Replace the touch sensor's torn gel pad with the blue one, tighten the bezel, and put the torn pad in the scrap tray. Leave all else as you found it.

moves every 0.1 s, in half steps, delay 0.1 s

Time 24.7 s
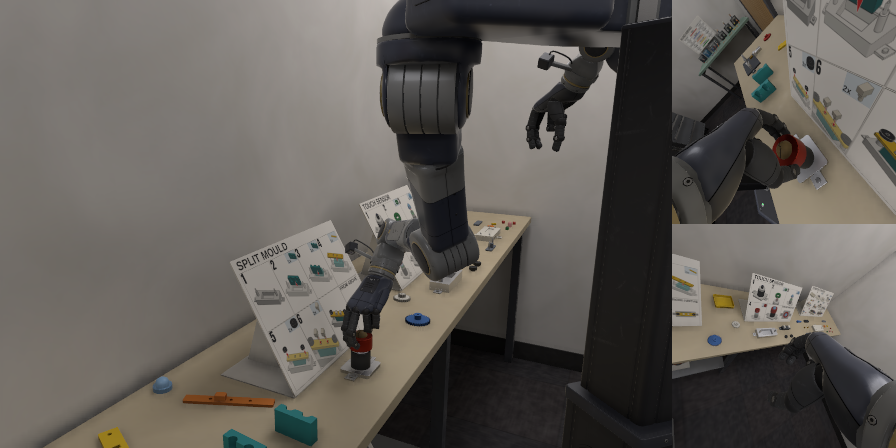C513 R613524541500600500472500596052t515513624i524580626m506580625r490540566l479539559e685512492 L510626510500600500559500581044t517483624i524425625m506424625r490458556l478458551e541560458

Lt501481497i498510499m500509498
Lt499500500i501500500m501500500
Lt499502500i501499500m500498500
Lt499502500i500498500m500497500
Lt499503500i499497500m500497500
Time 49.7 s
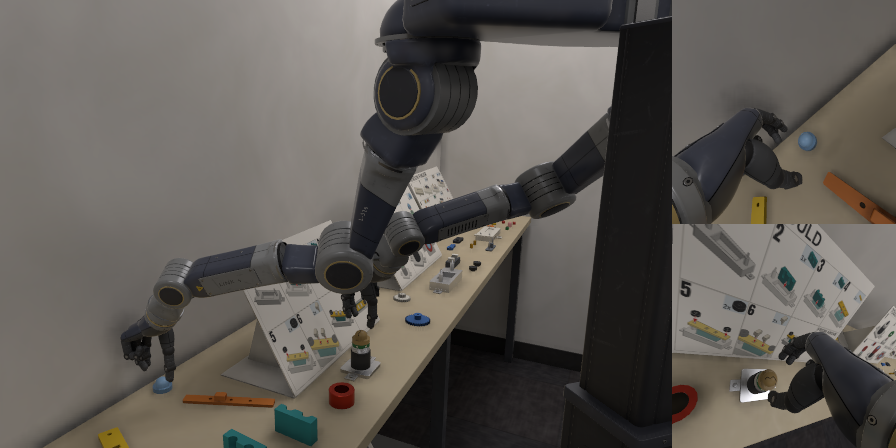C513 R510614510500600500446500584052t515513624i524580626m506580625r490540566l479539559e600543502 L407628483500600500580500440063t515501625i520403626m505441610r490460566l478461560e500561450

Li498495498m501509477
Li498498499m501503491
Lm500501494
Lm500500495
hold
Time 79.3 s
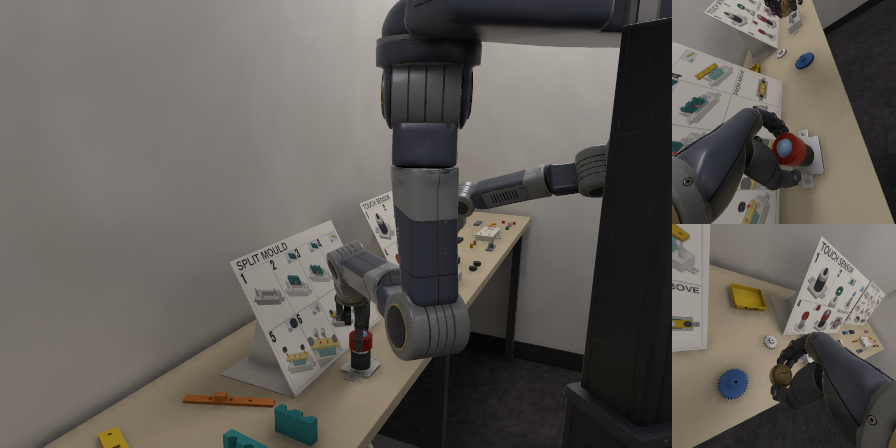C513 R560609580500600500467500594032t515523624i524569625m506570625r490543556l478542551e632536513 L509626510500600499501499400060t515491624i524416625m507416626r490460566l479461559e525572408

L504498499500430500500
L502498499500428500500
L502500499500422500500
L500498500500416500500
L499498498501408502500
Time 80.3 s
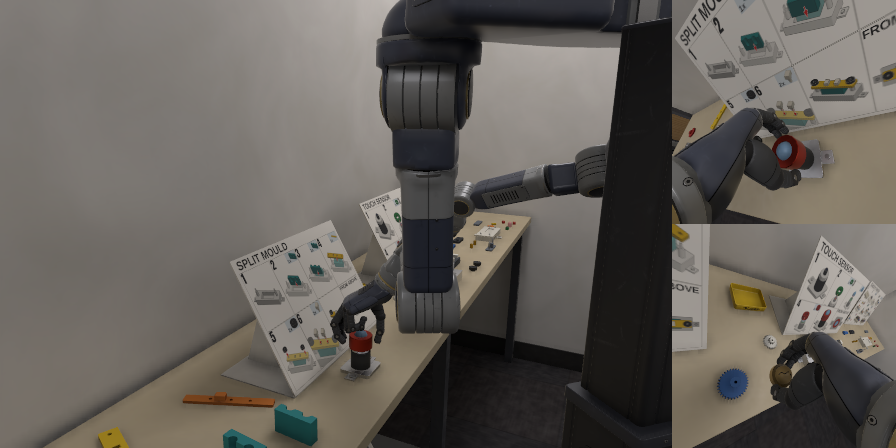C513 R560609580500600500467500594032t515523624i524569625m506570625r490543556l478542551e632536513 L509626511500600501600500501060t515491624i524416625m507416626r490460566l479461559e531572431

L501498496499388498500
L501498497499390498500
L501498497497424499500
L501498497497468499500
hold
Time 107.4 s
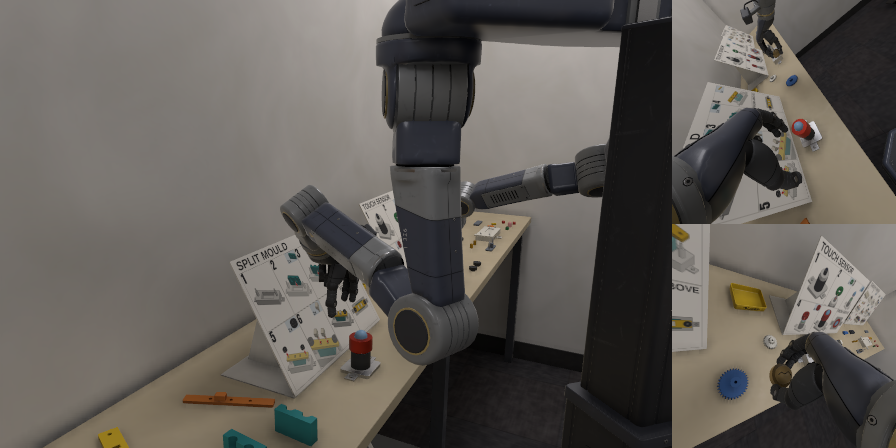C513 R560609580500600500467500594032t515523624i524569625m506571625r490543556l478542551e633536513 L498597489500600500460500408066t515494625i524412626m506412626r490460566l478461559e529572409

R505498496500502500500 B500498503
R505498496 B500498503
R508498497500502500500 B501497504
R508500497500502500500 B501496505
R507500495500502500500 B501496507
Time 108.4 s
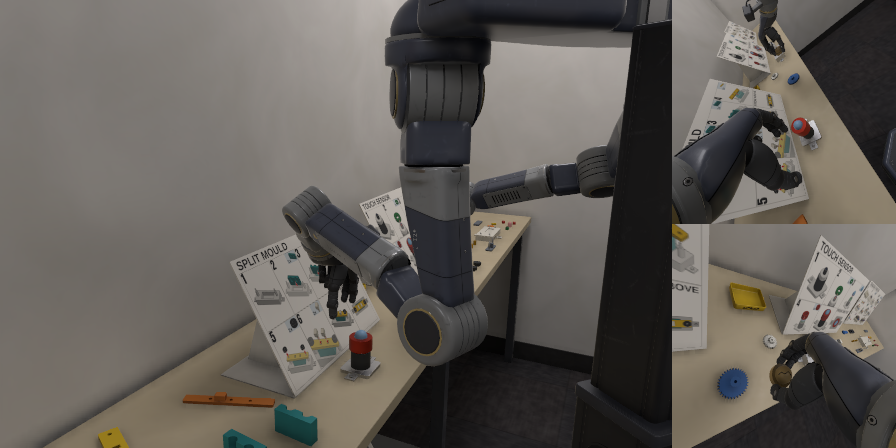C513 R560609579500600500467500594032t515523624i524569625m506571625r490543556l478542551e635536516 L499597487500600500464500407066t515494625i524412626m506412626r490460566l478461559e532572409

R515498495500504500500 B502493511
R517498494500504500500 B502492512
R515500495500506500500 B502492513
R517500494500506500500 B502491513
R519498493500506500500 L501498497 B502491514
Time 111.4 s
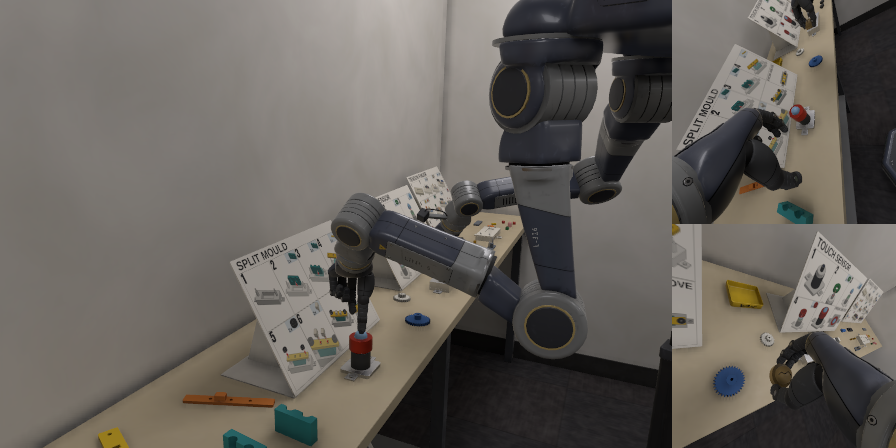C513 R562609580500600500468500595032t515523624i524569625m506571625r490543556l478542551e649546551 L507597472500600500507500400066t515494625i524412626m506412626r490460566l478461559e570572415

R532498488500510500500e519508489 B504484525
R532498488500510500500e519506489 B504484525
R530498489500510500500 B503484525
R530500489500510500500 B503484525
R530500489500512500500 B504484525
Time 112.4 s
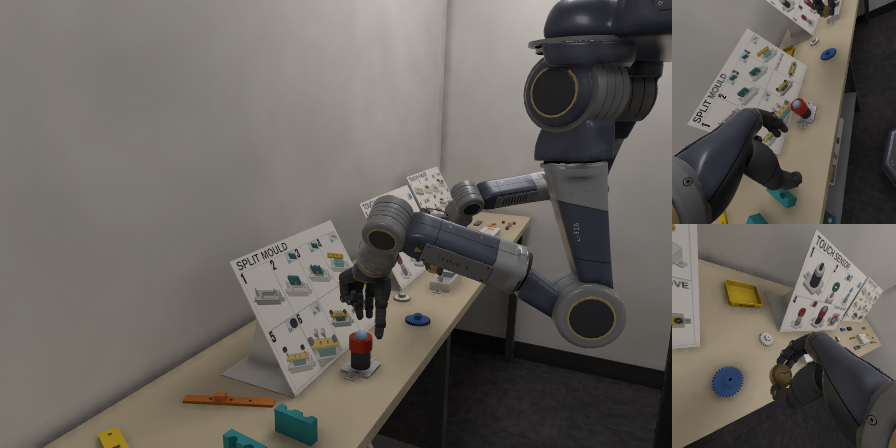C513 R563610580500600500469500595032t515523624i524569625m506571625r490543556l478542551e649551567 L513597466500600500526500404066t515494625i524412626m506412626r490460566l478461559e587572424

R530498489500510500500e518502496 B504484524
R528500490500508500500 B504485524
R529500492500510500500 B503485524
R528498490500510500500 B503485523
R528498490502508499500 B503485522
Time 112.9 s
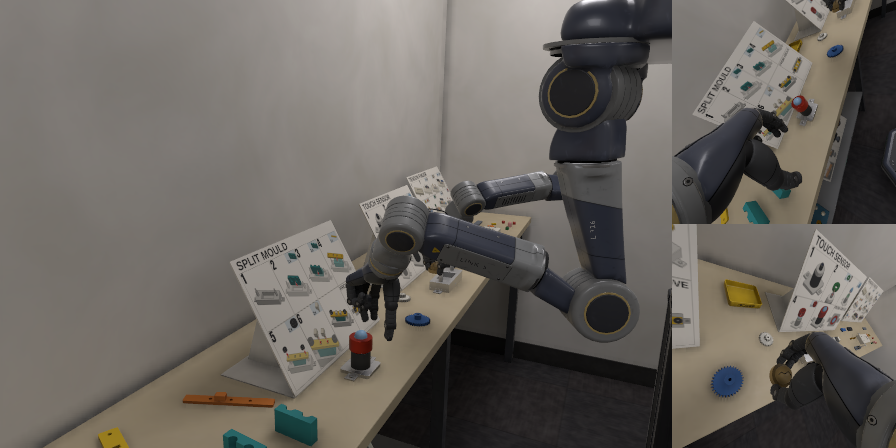C513 R563610581500600500469500595032t515523624i524569625m506571625r490543556l478542551e648552574 L515597464500600500534500406066t515494625i524412626m506412626r490460566l478461559e592572428

R529498492499508498500 B503486522
R527500492499510498500 B503486522
R526500490500510500500 B503486522
R526498490500508500500 B503487521
R526498490500508500500 B503487520
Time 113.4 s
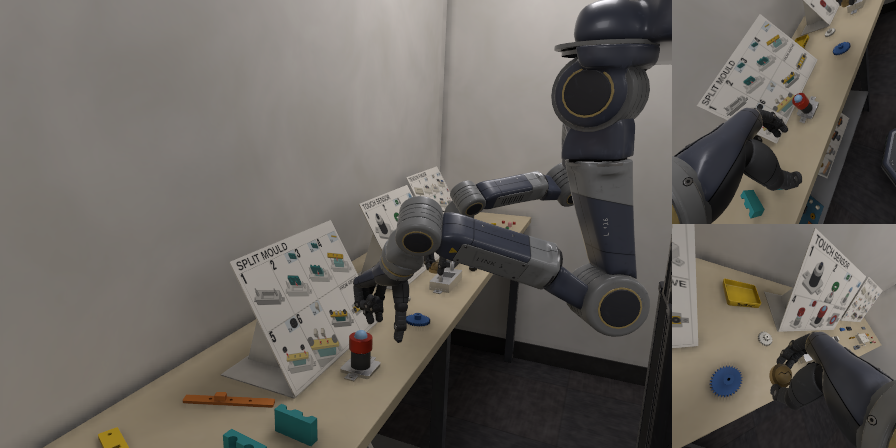C513 R563609581500600500469500595032t515523624i524569625m506571625r490543556l478542551e646553581 L519597462500600500542500409066t515494625i524412626m506412626r490460566l478461559e598572432

R524498491500508500500 B503487520
R524500491500508500500 B503487520
R523500492500508500500 B503488519
R523498492500508500500 B502489518
R523498492502506499500 B502489517
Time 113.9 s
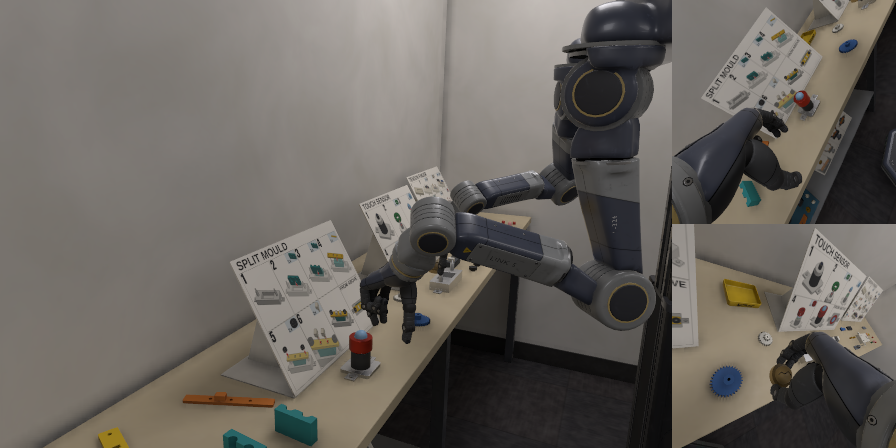C513 R563609581500600500469500595032t515523624i524569625m506571625r490543556l478542551e644553587 L521597461500600500549500413066t515494625i524412626m506412626r490460566l478461559e602572437

R521498493502506499500 B502489517
R521500493499506498500 B502489516
R519500495500508500500 B502490515
R519500493500506500500 B502491515
R519498493500506500500 B502491514
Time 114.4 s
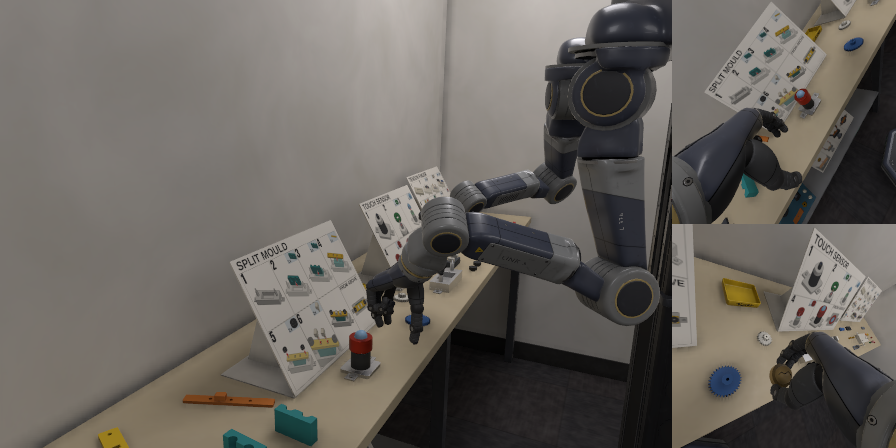C513 R564609581500600500469500595032t515523624i524569625m506571625r490543556l478542551e641554593 L524597460500600500554500416066t515494625i524412626m506412626r490460566l478461559e606572441

R517498494500506500500 B502491513
R517498494500504500500t501517496m501492498 B502492513
R515500495500504500500 B502493512
R515500495500504500500 B501493511
R513498495500504500500 B501493510
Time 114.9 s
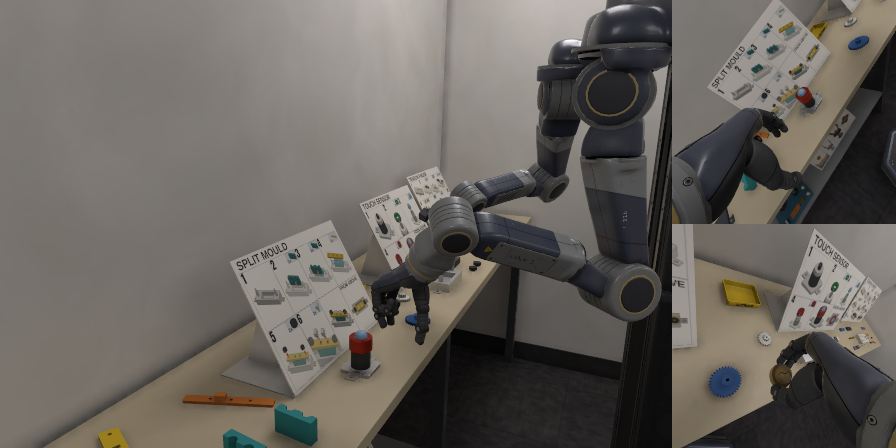C513 R563610581500600500469500595032t515523624i524569625m507571626r490543556l478542551e638553598 L526597459500600500559500419066t515494625i524412626m506412626r490460566l478461559e609572445

R513498495500504500500 B501494509
R511498496500504500500 B501495508
R509500497500504500500 B501495508
R509500497 B501495507
R509498497500502500500 B501496506
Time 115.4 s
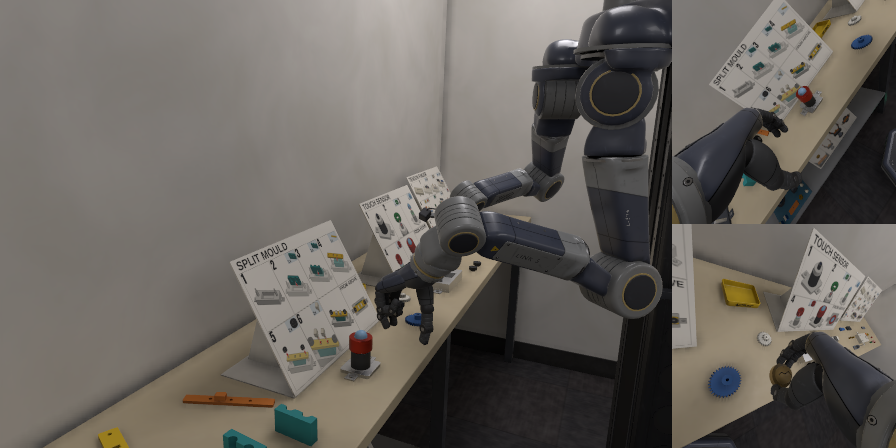C513 R564609582500600500469500595032t515523624i524569625m507571626r490543556l478542551e636553601 L527597459500600500561500421066t515494625i524412626m506412626r490460566l478461559e611572448

R508498497500502500500 B501497505
R508498497500502500500 B501497504
B500498503
R504500499 B500499503
hold
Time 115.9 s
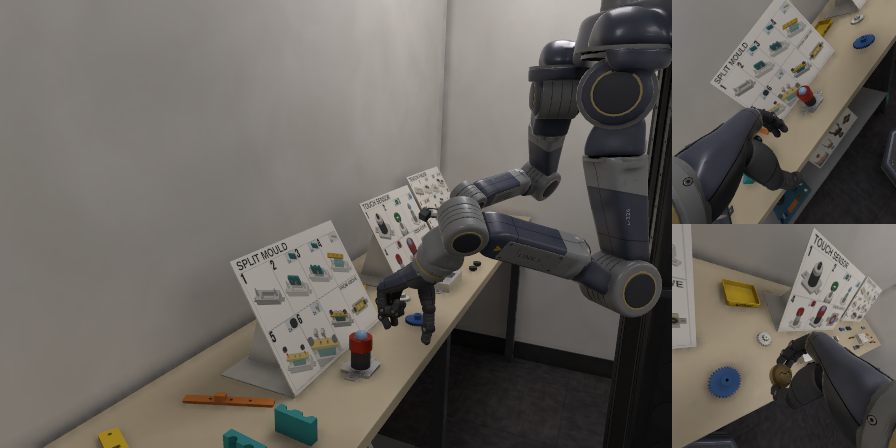C513 R564609582500600500469500595032t515523624i524569625m507571626r490543556l478542551e635553602 L527597459500600500563500422066t515494625i524412626m506412626r490460566l478461559e612572449

R503498497
hold
hold
Rt503517496
hold
hold
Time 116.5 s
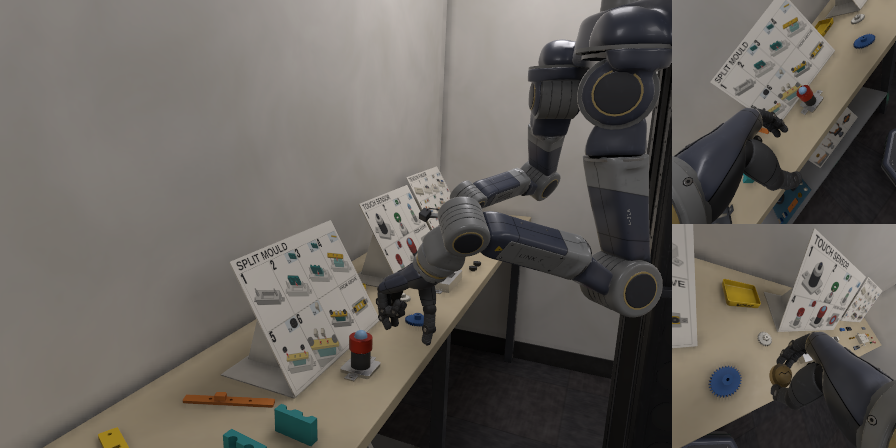C513 R564609581500600500469500595032t515523624i524569625m507571626r490543556l478542551e635553602 L528597459500600500563500422066t515494625i524412626m506412626r490460566l478461559e612572449

R489506517
R475514537
R463520556500498500500
R452526568
R447528577501498502500
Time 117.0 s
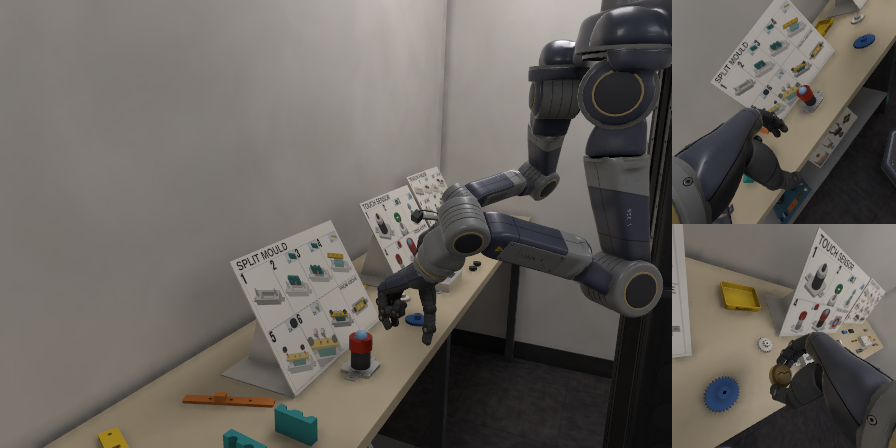C513 R558612588500600500468500595032t516523624i524569625m507571626r490543556l478542551e634553603 L528597459500600500563500422066t515494625i524412626m506412626r490460566l478461559e612572449

R443528578501498502500
R439528578e458494513
R433526573501498502500e445492513
R425524568e434492511
R421522563e424490508
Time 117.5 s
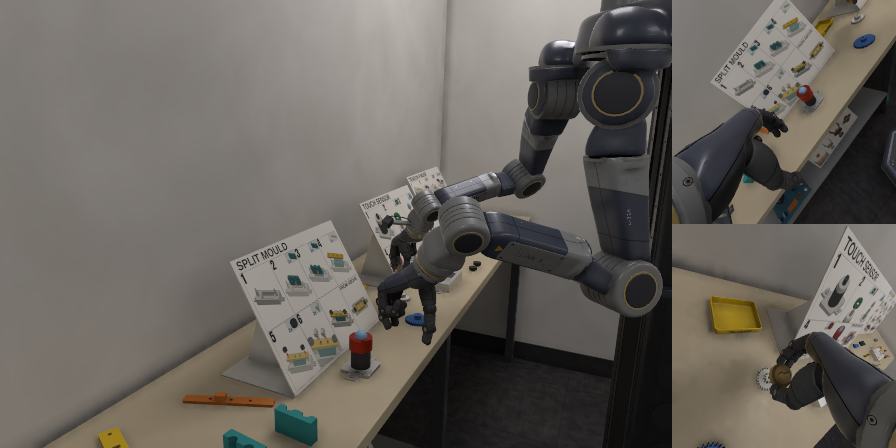C513 R539621611500600499467501594032t516523624i524569625m507571626r490543556l478542551e621551606 L528596459499600500563500422066t515494625i524412626m506412626r490460566l478461559e612572449

R416518556e414486504
R412516551e406480498
R412514545e403478491
R419512540e405478485
R433508533
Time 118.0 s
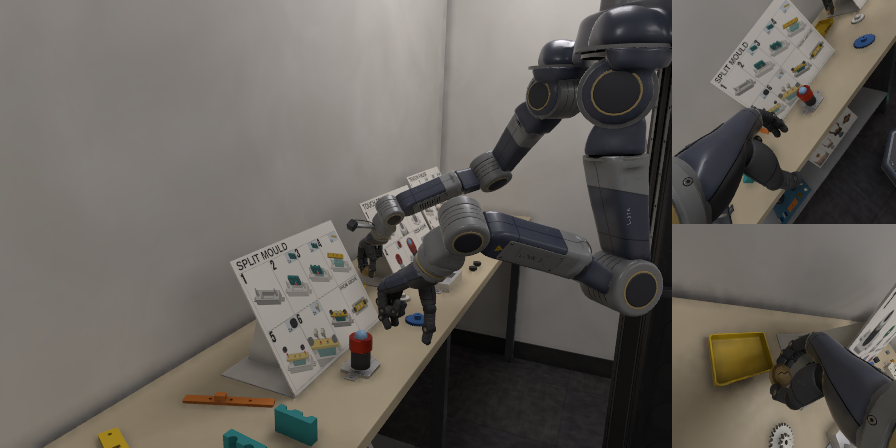C513 R516627625500600499467501594032t516523624i524569625m507571626r490543556l478542551e596546604 L528597459500600500563500422066t515494625i524412626m506412626r490460566l478461559e612572449

R451504524
R476500511
R494498502
hold
hold
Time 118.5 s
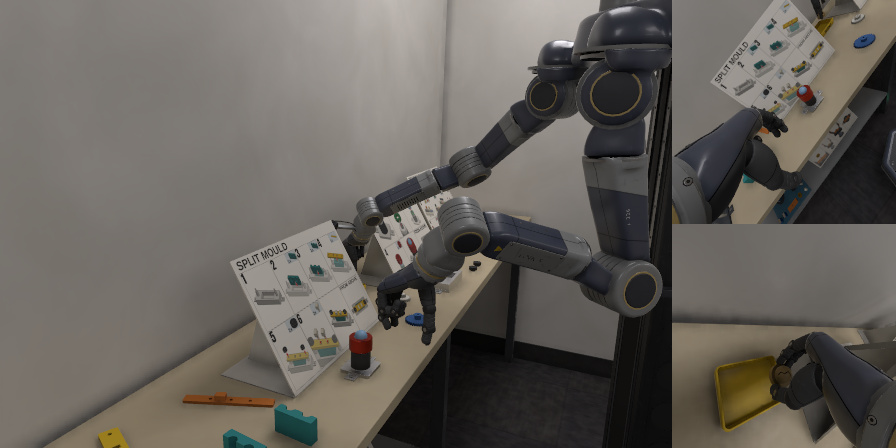C513 R507628630500600500467500594032t516523624i524569625m507571626r490543556l478542551e589544602 L528597459500600500563500422066t515494625i524412626m506412626r490460566l478461559e612572449

R496510484
R492524471
R491538469
R494544477
R499542485
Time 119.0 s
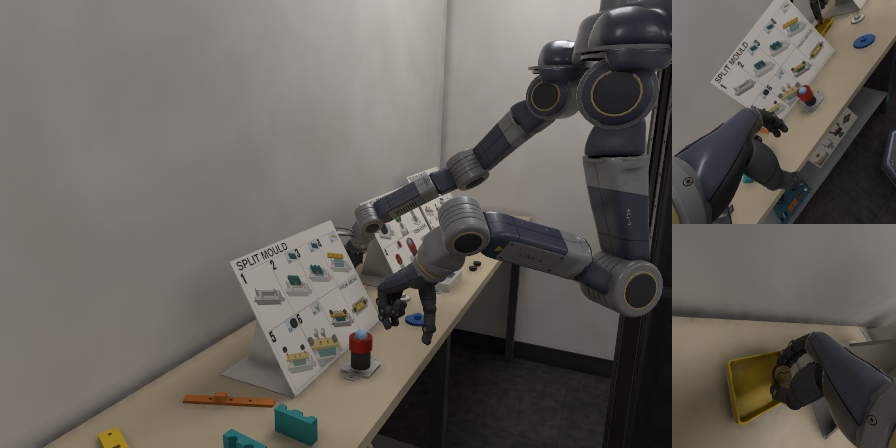C513 R505633625500600500467500594032t516523624i524569625m507571626r490543556l478542551e585546597 L528597459500600500563500422066t515494625i524412626m506412626r490460566l478461559e612572449

R502532493
R502514499
hold
R504500499
hold
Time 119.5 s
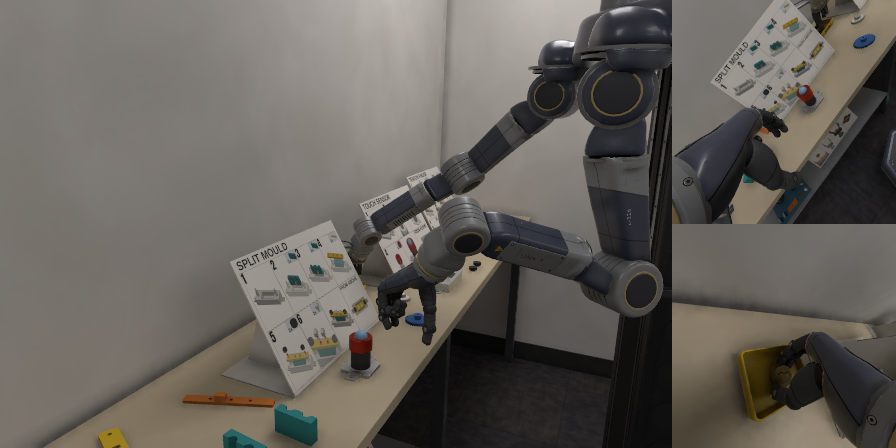C513 R505640624499600500467500594032t516523624i524569625m507570625r490543555l478542551e581547592 L528597459500600500563500422066t515494625i524412626m506412626r490460566l478461559e612572449

Rt500513497i499494499m499494498
Rt500504499i500498499m500498499
Rt500499500i500501500m500501500
Rt500498500i500502500m501502500
Rt500497500i500504500m500504500
Rt500497500i500505500m500504500
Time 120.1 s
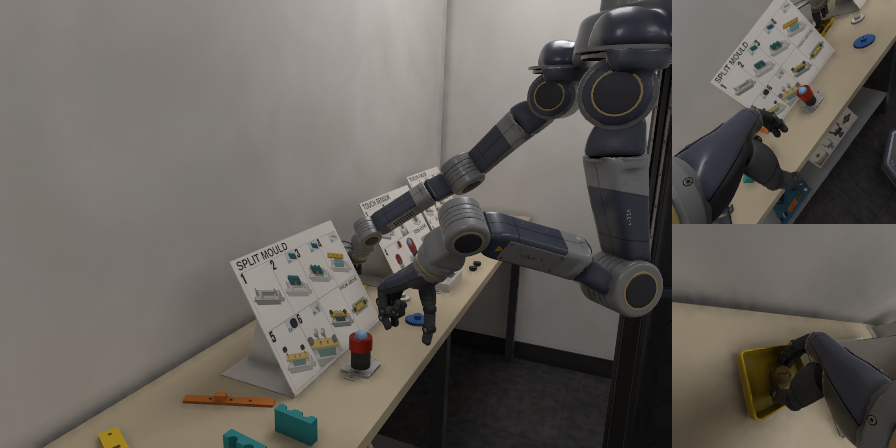C513 R505640624499600500467500594036t516520624i524570625m507572625r490543555l478542551e581547592 L528597459500600500563500422066t515494625i524412626m506412626r490460566l478461559e612572449

Rt500497500m500504500
R502500499i500503500
R502496499t501497500i500502500m500503500
R503476501
R506450504t500501500i500502500m500501500r500499502l500499501
R522426513i500501500m500499500r500498506l501497503e548486557
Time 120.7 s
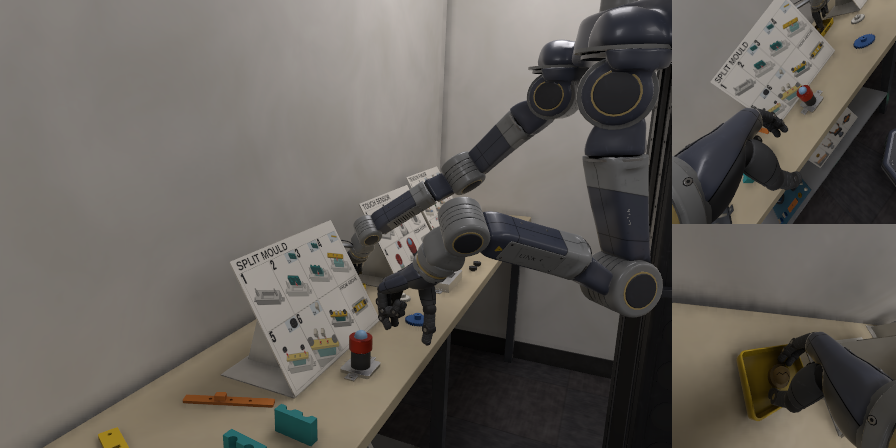C513 R505639624500600500467500594045t516516624i524575625m507577625r490543555l478542551e583547593 L528597459500600500563500422066t515494625i524412626m506412626r490460566l478461559e612572449

R540416517r500499504l500499504e566484563
R566428495499500498500r500497504l500499503
R584446467t499500500r500499505l501499505
R581462458
R564474464r500501503l501500504e562510507
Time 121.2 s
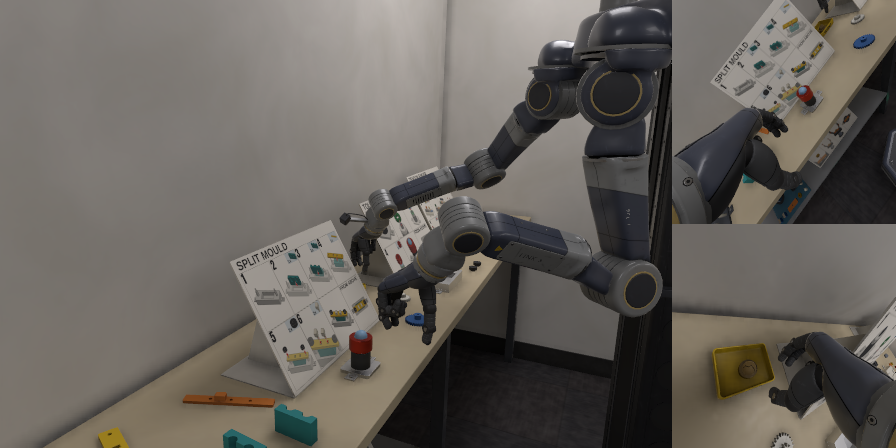C513 R520619622500600500467500594043t515518624i524576625m507576625r490540563l479539557e607548607 L528596459500600500563500422066t515494625i524412626m506412626r490460566l478461559e612572449

R537486478r500500502l500500502e530502506
R512496491r500500501
hold
R499500498500500500500
hold
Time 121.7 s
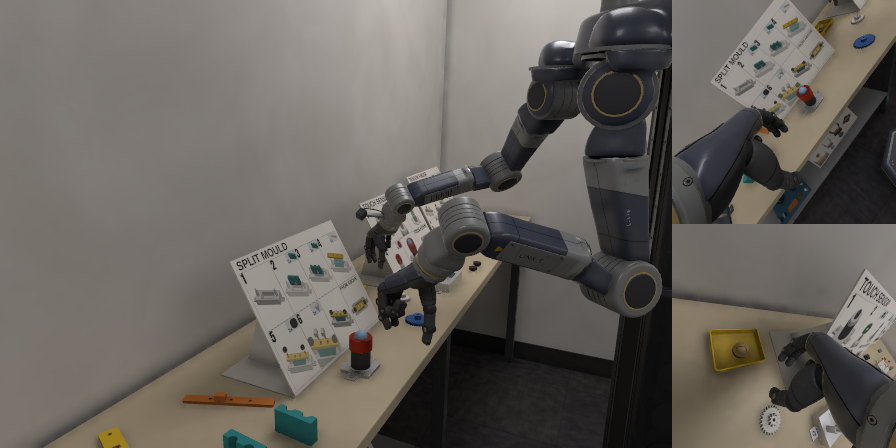C513 R526617619500600500467500594043t515518624i524576625m507576625r490540566l479539560e611548608 L527597459500600500563500422066t515494625i524412626m506412626r490460566l478461559e611573449

hold
R504498499
hold
hold
hold
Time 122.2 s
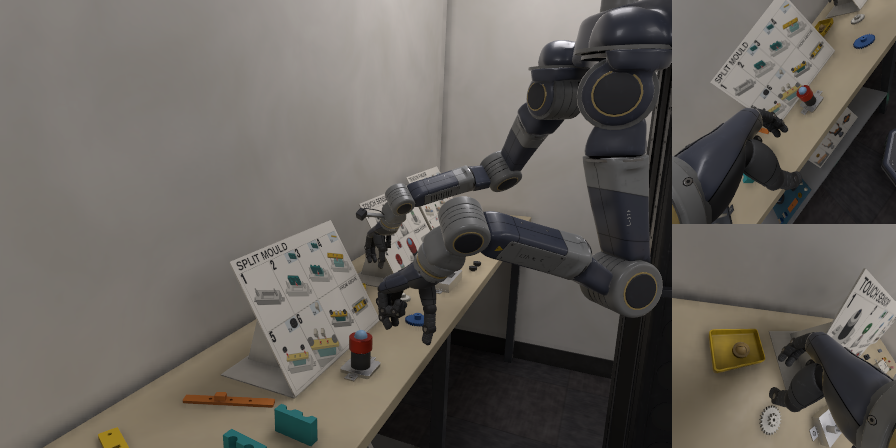C513 R526617619500600500467500594043t515518624i524576625m507576625r490540566l479539560e612548608 L528596459499600500563500422066t515494625i524412626m506412626r490460566l478461559e612572449

hold
hold
hold
hold
hold
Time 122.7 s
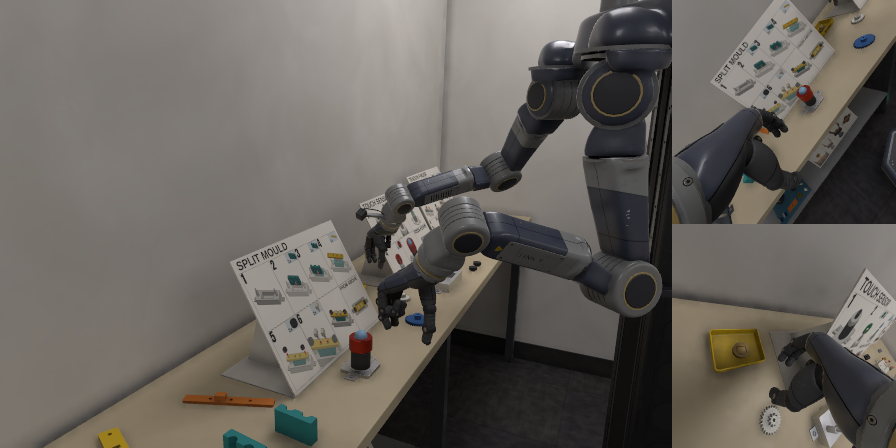C513 R526617619500600500467500594043t515518624i524576625m507576625r490540566l479539560e612548608 L528597459500600500563500422066t515494625i524412626m506412626r490460566l478461559e612572449

hold
hold
hold
hold
hold
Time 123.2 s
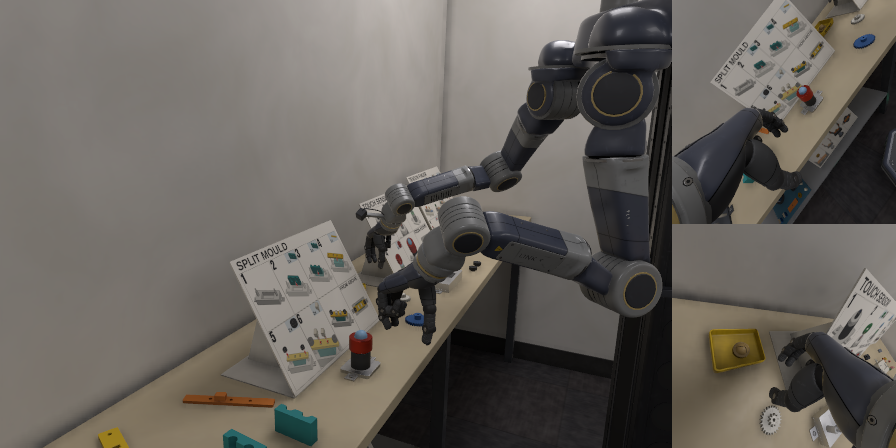C513 R526617619500600500467500594043t515518624i524576625m507576625r490540566l479539560e612548608 L528597459500600500563500422066t515494625i524412626m506412626r490460566l478461559e612572449

done
